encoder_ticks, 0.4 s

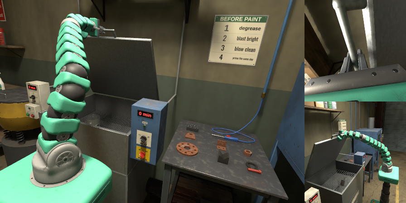R joints 24 9 -27 2 -3 17 -40, 738 301 751, 100 0 -8, -8 0 -100, 16. Torso joints 436. Camera -340 -480 653, 90 30 -31, 34 -94 7
2316,2149,1736,2070,2011,2240,1588,16,436

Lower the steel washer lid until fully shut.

2295,2088,1723,2135,2231,2207,1510,9,437
